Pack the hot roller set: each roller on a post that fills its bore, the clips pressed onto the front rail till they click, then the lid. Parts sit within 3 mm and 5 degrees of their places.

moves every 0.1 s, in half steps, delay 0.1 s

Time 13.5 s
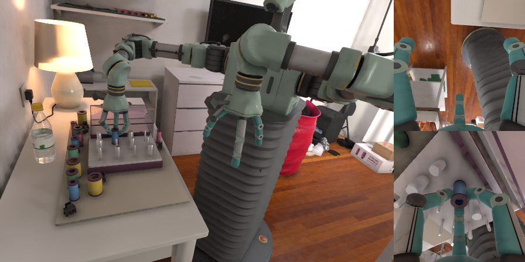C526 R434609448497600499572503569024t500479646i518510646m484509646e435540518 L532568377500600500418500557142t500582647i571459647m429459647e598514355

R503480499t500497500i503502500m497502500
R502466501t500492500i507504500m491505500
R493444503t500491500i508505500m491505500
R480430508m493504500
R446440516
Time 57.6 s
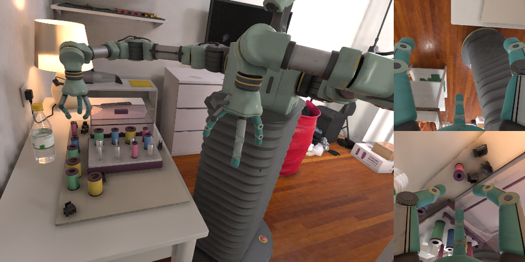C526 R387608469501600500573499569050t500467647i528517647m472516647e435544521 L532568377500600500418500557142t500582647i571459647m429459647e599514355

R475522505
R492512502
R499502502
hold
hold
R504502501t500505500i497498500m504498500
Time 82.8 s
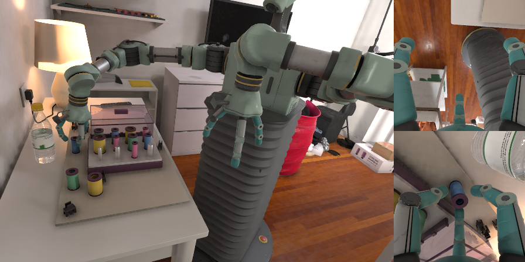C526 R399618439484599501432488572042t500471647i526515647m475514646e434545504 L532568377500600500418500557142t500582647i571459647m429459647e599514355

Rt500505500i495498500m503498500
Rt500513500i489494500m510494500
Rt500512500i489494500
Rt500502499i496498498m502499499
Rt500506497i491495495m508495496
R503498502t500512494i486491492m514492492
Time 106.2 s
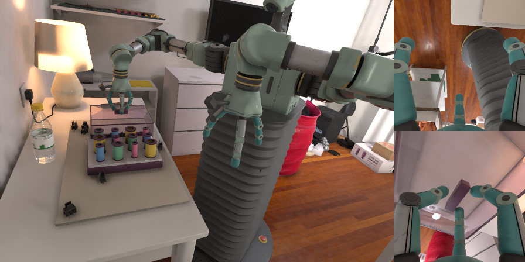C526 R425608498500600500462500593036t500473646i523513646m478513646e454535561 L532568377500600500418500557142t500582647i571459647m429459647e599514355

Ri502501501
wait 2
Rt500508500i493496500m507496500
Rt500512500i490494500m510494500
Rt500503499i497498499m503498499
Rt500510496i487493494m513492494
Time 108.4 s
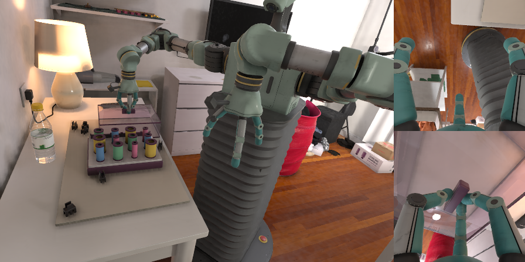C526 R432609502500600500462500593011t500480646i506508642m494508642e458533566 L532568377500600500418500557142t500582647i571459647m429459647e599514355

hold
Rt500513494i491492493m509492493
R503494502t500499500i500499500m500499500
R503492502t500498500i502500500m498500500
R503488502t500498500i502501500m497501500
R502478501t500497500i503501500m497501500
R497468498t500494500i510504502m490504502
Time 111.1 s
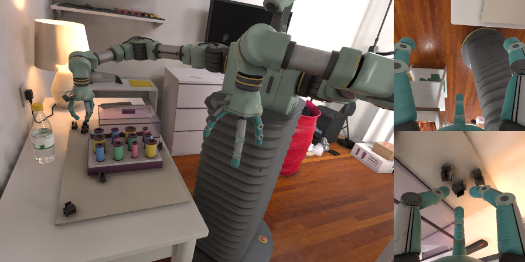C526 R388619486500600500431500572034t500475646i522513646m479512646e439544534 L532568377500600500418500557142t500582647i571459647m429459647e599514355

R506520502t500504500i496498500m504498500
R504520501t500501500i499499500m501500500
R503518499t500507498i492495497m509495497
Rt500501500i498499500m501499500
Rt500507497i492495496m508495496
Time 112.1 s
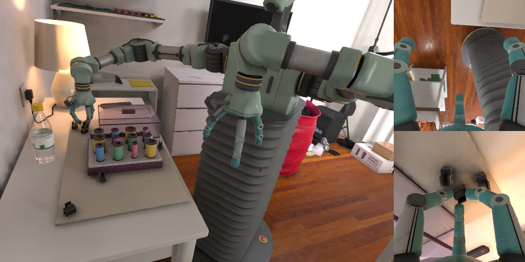C526 R389623486500600500430500572025t500480646i518510647m482510647e439545533 L532568377500600500418500557142t500582647i571459647m429459647e599514355

Rt500508500i495497500m504498500
Rt500509500
Rt500505500i495497499m505497500
Rt500499500m500499500
R502488501t500504498i494497497m506496497
R502470501t500510495i489494494m511493493
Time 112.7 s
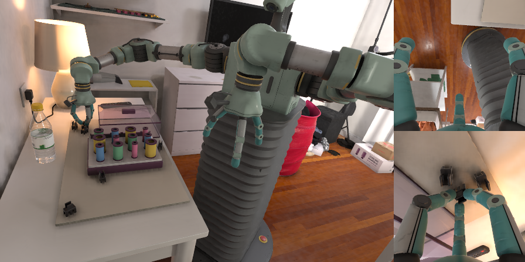C526 R389623486500600500430500572016t500485647i514508647m485508647e439545533 L532568377500600500418500557142t500582647i571459647m429459647e599514355

R507444497t500513494i486492492m515491491
R514416493500498500500
R535404480500496500500
R561402466500494500500m513491492
R586418451500492500500
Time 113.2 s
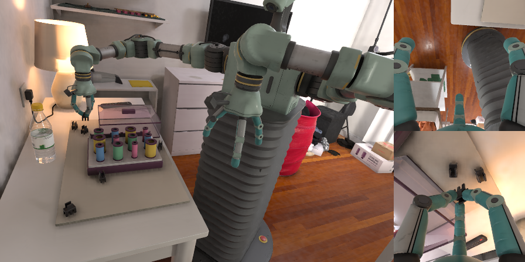C526 R393608484499600500429500571013t500487646i512506646m487509646e440541537 L532568377500600500418500557142t500582647i571459647m429459647e599514355

R605438440501490498500
R614458434501488498500
R619470431501488498500
R619480431500490500500i487494493m512490492
R618490432500490500500
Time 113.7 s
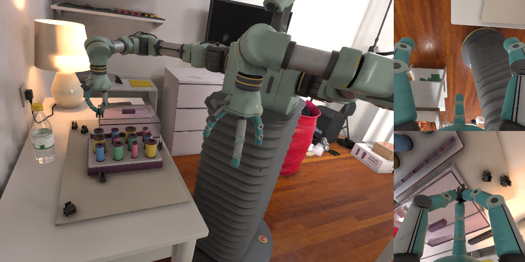C526 R416599470499600500424499565012t500487646i512506646m487509646e440539536 L532568377500600500418500557142t500582647i571459647m429459647e599514355

R605508440498490499500
R584528453499492497500
R556542470499494497500
R530544484
R513534494500496500500
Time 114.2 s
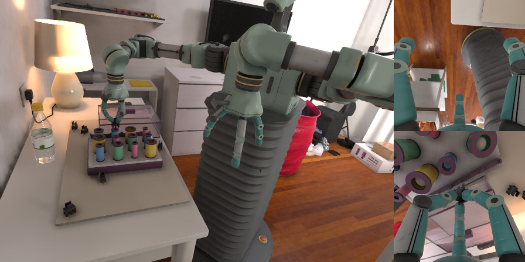C526 R432604460500600500420500560012t500487646i512507646m486508646e438542530 L532568377500600500418500557142t500582647i571459647m429459647e599514355

hold
hold
Ri488494494m512489492
hold
hold
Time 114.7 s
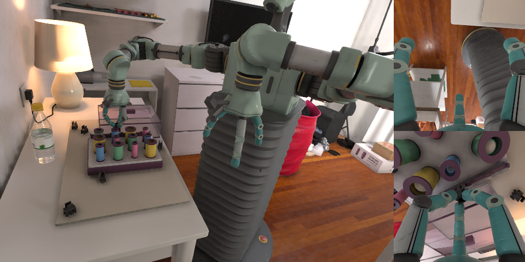C526 R432607460500600500420500560012t500487646i512506646m486508646e438543530 L532568377500600500418500557142t500582647i571459647m429459647e599514355

R501504503499514497500
R501510503501526496500
R501514503501526496500
R500516500
R503520499
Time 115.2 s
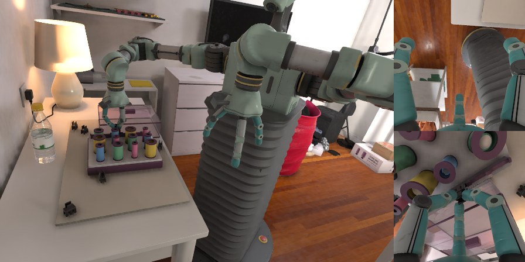C526 R432610460502600500428501569012t500487646i512506646m486508646e438544530 L532568377500600500418500557142t500582647i571459647m429459647e599514355

R503522499
R504522501
R503518502
R503512502
hold
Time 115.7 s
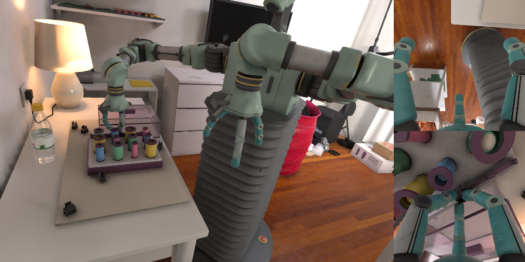C526 R432613460502600500428502569012t500487646i512506646m486508646e438545530 L532568377500600500418500557142t500582647i571459647m429459647e599514355

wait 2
R503504502t500506497i494497497m506494497
R503502502t500500501i500500501m501500500
R503500502t500498500i501501500m499501500
R503496502t500497500i502501500m498501500
R503484502t500497500i503502500m497501500
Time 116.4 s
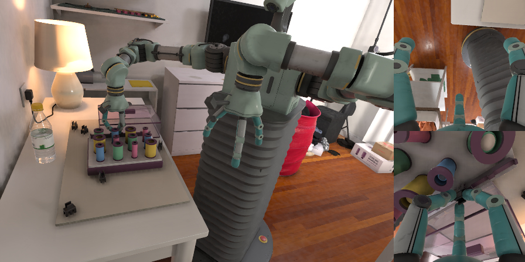C526 R432614460502600500428502569016t500484646i513507646m485509646e438545530 L532568377500600500418500557142t500582647i571459647m429459647e598514355

R501470503t500494500i505503500m495502500
R486450507i505503500m497502500
R466440515i503502500
R432452529
R404476539
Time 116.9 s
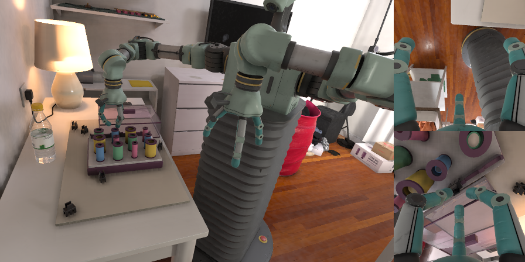C526 R427605462502600500428502569027t500479646i519510646m481511646e438542532 L532568377500600500418500557142t500582647i571459647m429459647e599514355

R386502548501502503500
R380518550
R383528549
R389534546
R406538540501500503500
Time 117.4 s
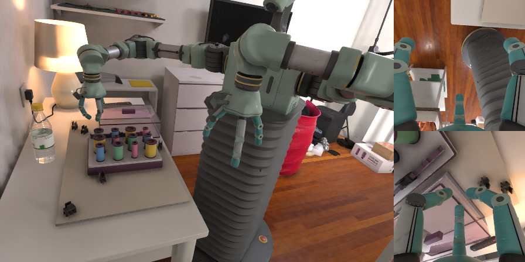C526 R402609472502600500429501570027t500479646i519510646m481511646e438543532 L532568377500600500418500557142t500582647i571459647m429459647e599514355

R426542532e491508470
R456540519e492510473
R478534512
R494522506
hold
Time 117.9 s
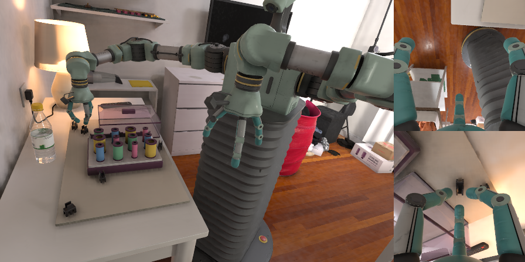C526 R391617477501600500429501570027t500479646i519510646m481511646e437545528 L532568377500600500418500557142t500582647i571459647m429459647e599514355

R503500499
hold
hold
R504510501501500503500
R505522503
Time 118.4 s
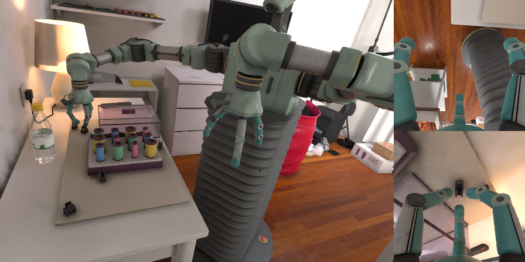C526 R391618477501600500429500570027t500479646i519510646m481511646e437545528 L532568377500600500418500557142t500582647i571459647m429459647e599514355

R505528503
R503522502499500502500
R503512499
hold
R503498499
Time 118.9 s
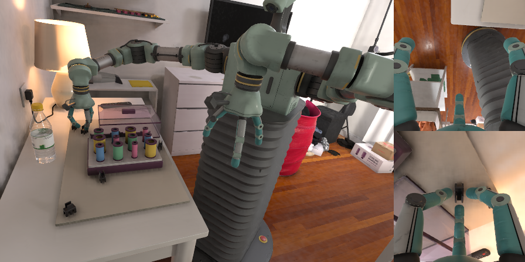C526 R391623477500600500429500570027t500479646i519510646m481511646e437547528 L532568377500600500418500557142t500582647i571459647m429459647e599514355

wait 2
Rt500508500i493497500m506496500
Rt500511500i491495500m509495500
Rt500503500i498499500m503498500
Rt500503498i495497497m505497498
Rt500507495i490493493m509495494
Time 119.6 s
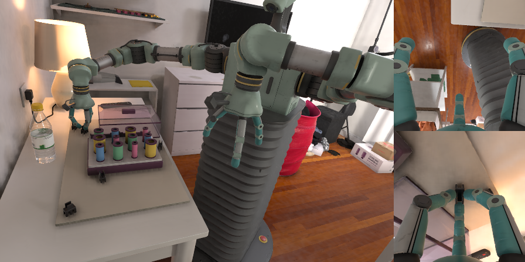C526 R391623477500600500429500570017t500484647i514509647m486508647e437547528 L532568377500600500418500557142t500582647i571459647m429459647e599514355

Rt500511494i486491492m512493493
R502486501t500508496i490493494m509495495
R502470501t500506497i492494496m506497497
R504444501m506498497
R508418498
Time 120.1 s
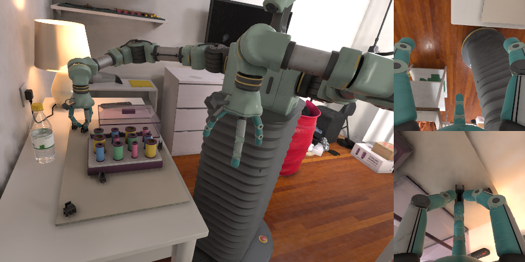C526 R391621477500600500429500570014t500485646i513508646m487507645e437545529 L532568377500600500418500557142t500582647i571459647m429459647e599514355

R519404496500508500500
R533404493500524500500
R551418489500536500500
R566436484500542500500
R580454481500544500500
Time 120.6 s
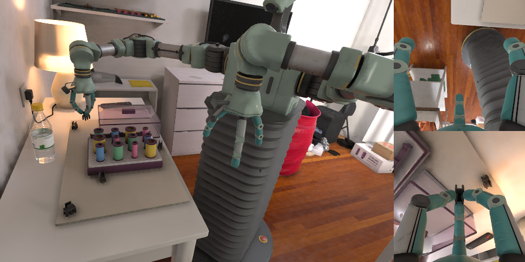C526 R397603475499600500439500579014t500485646i513508646m487507645e439540534 L532568377500600500418500557142t500582647i571459647m429459647e599514355

R588472477500544500500
R592486478501544498500i492493495
R595496477501544498500
R595500477499546497500
R595504477500546500500
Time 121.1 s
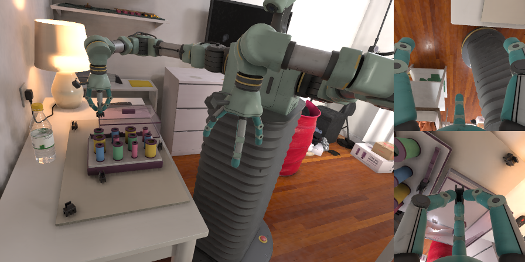C526 R415599470499600501467499594014t500485646i513508646m487507645e440540537 L532568377500600500418500557142t500582647i571459647m429459647e599514355

R595506477500546500500
R593506476500544500500
R589512478498544499500
R582522478498542499500
R566530484498536499500i493492496m505497498
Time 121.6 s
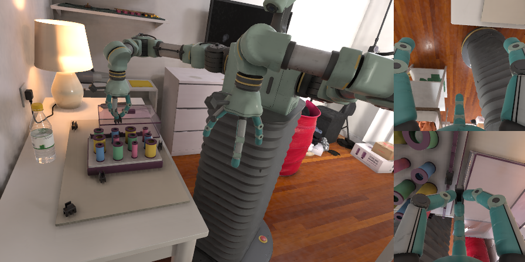C526 R434601465499600500500500600014t500485646i513508646m487507645e439541535 L532568377500600500418500557142t500582647i571459647m429459647e599514355

R542532492501526498500
R521526497501516498500
hold
hold
hold
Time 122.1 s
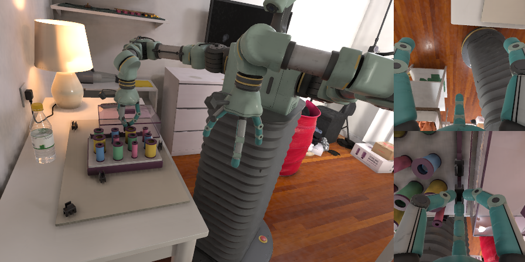C526 R441607464500600501515499599014t500485646i514507646m488507645e439544534 L532568377500600500418500557142t500582647i571459647m429459647e599514355

hold
R500504500499498502500
R500508500
R500516500499498502500
R502518501
R502522501
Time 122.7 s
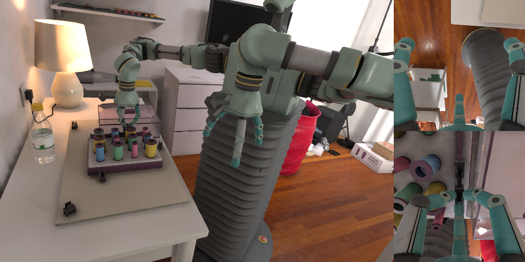C526 R441610464500600500514500599014t500485646i514507646m488507645e439544534 L532568377500600500418500557142t500582647i571459647m429459647e599514355

R502522501i492492495m504498498
R503522499
R503520499
hold
Ri491492494
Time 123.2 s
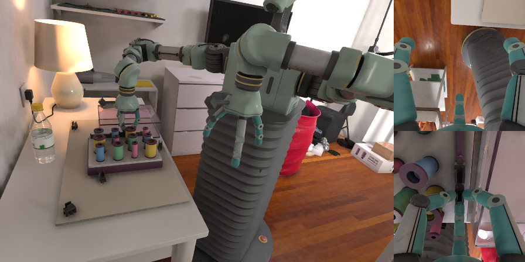C526 R441613464499600500514500599013t500486645i514507645m488507645e439545533 L532568377500600500418500557142t500582647i571459647m429459647e599514355

Rt501508497i490491494m506496497
Rt501509496i488490493m508495496
Rt501509496
Rt501509496
Rt500504498i494495497m504497498
R502502501t500499500i499500500m500500501
R502500501t500498500i501501500m499501500
R503498502t500497500i502501500m497501500
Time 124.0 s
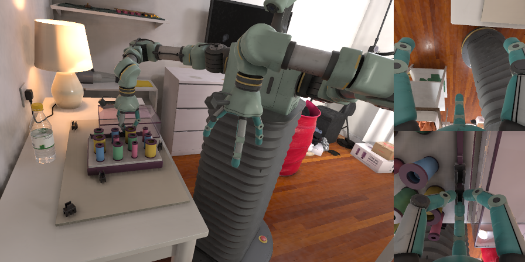C526 R441614464499600500514500599015t500485645i514508645m487508645e439546533 L532568377500600500418500557142t500582647i571459647m429459647e598514355

R502488501t500497500i503501500m497501500
R503474502m498501500
R496456502499504502500t500498500m498501500
R484444506501510503500t500498501i502501501m498501501
R463444512500522500500t500497501m497502501
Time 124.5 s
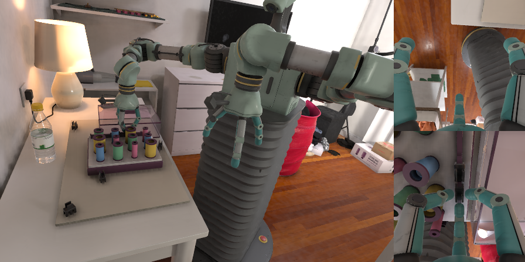C526 R440610464499600500515500599022t500481645i517510646m484509645e439544534 L532568377500600500418500557142t500582647i571459647m429459647e599514355

R446456516500532500500
R432474522500540500500
R427486526500544500500
R424496526500546500500
R424504526500546500500
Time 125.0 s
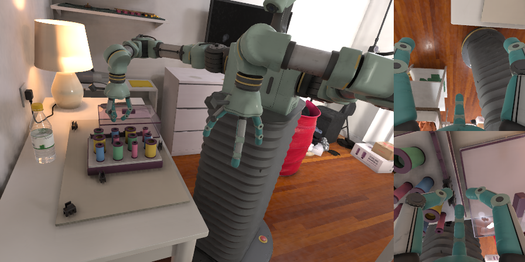C526 R427603468499600500539500592026t500479646i518510646m481511646e440542537 L532568377500600500418500557142t500582647i571459647m429459647e599514355

R424508526500546500500
R424510526500546500500i501501500
R424510526499546502500
R426510525501546503500
R426510525501544503500
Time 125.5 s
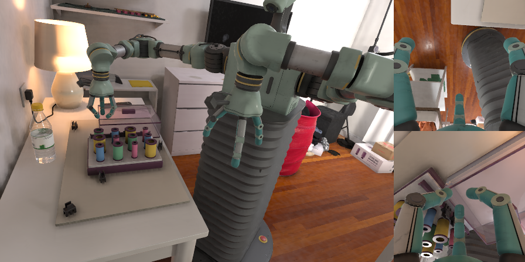C526 R411605473500600500568500573027t500478646i519511646m481511646e440542537 L532568377500600500418500557142t500582647i571459647m429459647e599514355

R426510525502544501500e493504478
R424510526500544500500e492504476
R424508526499546502500e488506468
R424510526499546502500e489508466
R426514525499546502500
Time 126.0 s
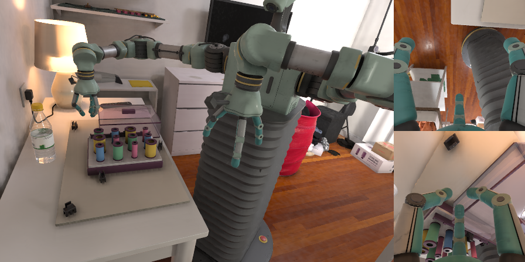C526 R394608479500600500588500547027t500478646i519511646m481511646e438543533 L532568377500600500418500557142t500582647i571459647m429459647e599514355

R429520523501544503500
R435528521501544503500
R449532519502538501500
R468534512500530500500
R487528506499518502500
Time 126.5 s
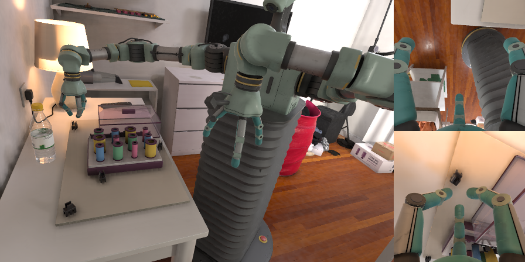C526 R380614483500600500599500517027t500478646i519511646m481511646e436547524 L532568377500600500418500557142t500582647i571459647m429459647e599514355

hold
hold
hold
hold
hold
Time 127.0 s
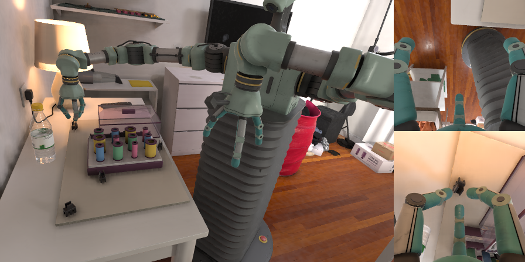C526 R378617483500600500599500512027t500478646i519511646m481511646e436548524 L532568377500600500418500557142t500582647i571459647m429459647e599514355

R503512502501502498500t500498500i501501500m498501500
R503526502
R503534502
R503528502502502501500i501500500
R504516501
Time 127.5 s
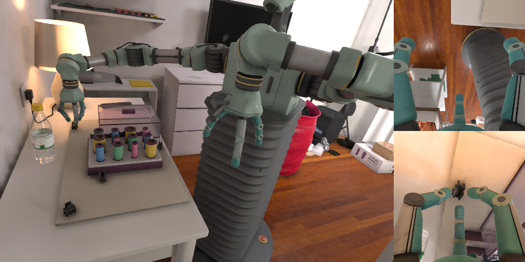C526 R378622484501600500599499511031t500477646i520512646m480512646e436550522 L532568377500600500418500557142t500582647i571459647m429459647e599514355

hold
R503498499
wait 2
Rt500504500i497498500m503498500
Rt500511500i490494500m509494500
Rt500511500i490494500m510494500
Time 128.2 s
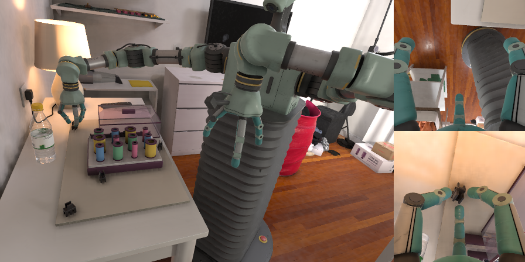C526 R378623484500600501599500510027t500479646i519511647m481511646e436551522 L532568377500600500418500557142t500582647i571459647m429459647e599514355

Rt500501499i498499499m502499499
Rt500504497i493496496m506497496
Rt500509495i488493492m512494493
R504494501t500511495i486492492m514493493
R506480499500498500500t500509496i487493493
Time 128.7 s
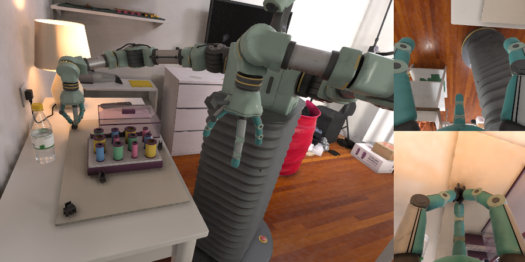C526 R378623484500600501599500510013t500486645i513507646m486507645e436551522 L532568377500600500418500557142t500582647i571459647m429459647e599514355

R510464492500492500500i486494493
R519452479499472502500
R533452465500450500500
R541458453500434500500
R548466443500426500500
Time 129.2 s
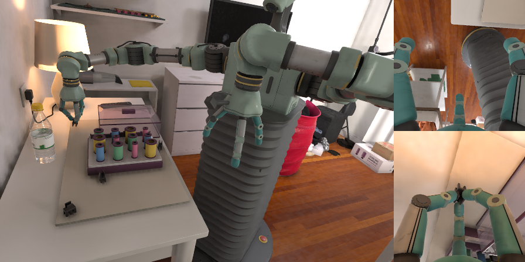C526 R382616480500600501596500528013t500487645i513507646m486507645e436547524 L532568377500600500418500557142t500582647i571459647m429459647e599514355

R552472441500424500500
R553476442500424500500
R558476445500424500500
R562478450500426500500
R568478456500426500500
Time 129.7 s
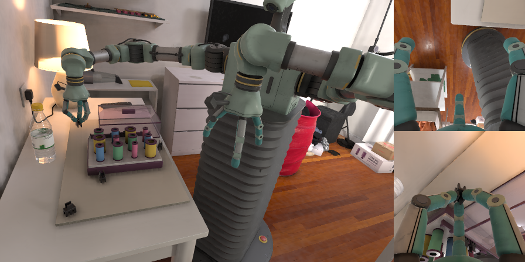C526 R392611467499600501566500575013t500487645i513507646m486507645e436545523 L532568377500600500418500557142t500582647i571459647m429459647e599514355

R571478463498426499500i486495493
R573478470498424499500
R575478478500424500500
R577480482500426500500
R578480485500426500500
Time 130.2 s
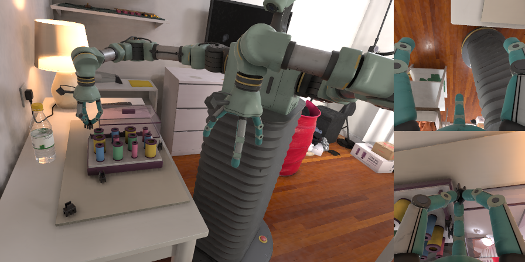C526 R407607460499600500517500599013t500487645i513507646m486507646e436543525 L532568377500600500418500557142t500582647i571459647m429459647e599514355

R577484486501428498500
R572490490501430498500t500507497i486495493m514494493
R557500495501446498500
R538508497498462499500
R523508498498480499500
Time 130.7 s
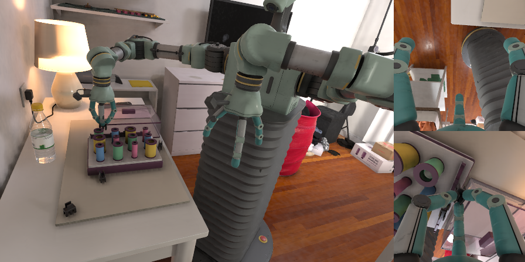C526 R421606458499600500468500595013t500487645i513507646m486507646e437542527 L532568377500600500418500557142t500582647i571459647m429459647e599514355

hold
hold
Rm515495493
R502498501
hold
